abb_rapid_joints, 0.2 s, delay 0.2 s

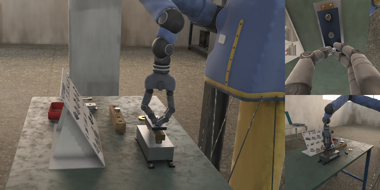R joints 111 -7 -111 94 -65 19 36, 639 275 155, 0 0 -100, -91 41 0, 0, tips 0 -12 176, 15 12 179, -15 10 177. Torso joints 726. Base. Camera 1184 1355 604, -39 -88 -29, -92 39 5
MoveAbsJ [111.3,-7.3,-110.9,94.4,-64.9,18.8,36.1], vmax, fine, tool0;
g_MoveTo 0.0;
Set_thumb [0.0,-11.7,176.2];
Set_index [15.2,11.9,179.0];
Set_middle [-15.2,9.7,177.4];
Set_torso [725.5];
Set_base [0.0,0.0,0.0];

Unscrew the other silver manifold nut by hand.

MoveAbsJ [116.7,-9.7,-117.1,95.4,-56.3,23.0,-8.0], vmax, fine, tool0;
g_MoveTo 0.4;
Set_thumb [0.0,-3.8,172.9];
Set_index [15.2,3.5,175.3];
Set_middle [-15.2,4.5,175.3];
Set_base [-0.1,0.0,0.0];
